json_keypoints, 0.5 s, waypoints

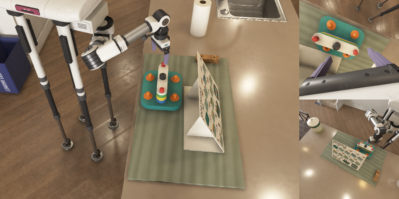R 595 -69 228, 0 0 -100, -74 67 0, 110. Base. Camera 907 -1192 1226, -20 62 -76, 95 32 1
{"arm": {"points": [594.4, -69.5, 347.7, 642.9, -113.0, 227.8, 546.7, -25.6, 227.6]}, "base": [0.0, 0.0, 0.000]}

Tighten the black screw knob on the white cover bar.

{"done": true}
